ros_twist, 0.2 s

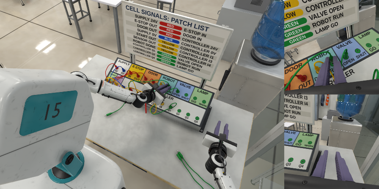R 593 -411 174, 94 0 -34, 0 -100 0, 23. L 722 -73 143, 89 -25 -39, -32 -94 -13, 11. Base. Camera 15 -272 981, 55 29 -79, 47 -88 0

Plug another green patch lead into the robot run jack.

right_twist: {linear: {x: 0.000, y: 0.000, z: 0.000}, angular: {x: 0.00, y: 0.00, z: 0.00}}
right_gripper: {position: 0.023}
left_twist: {linear: {x: 0.004, y: -0.002, z: -0.010}, angular: {x: 0.00, y: 0.00, z: 0.00}}
left_gripper: {position: 0.000}
cmd_vel: {linear: {x: 0.000, y: 0.000}, angular: {z: 0.00}}
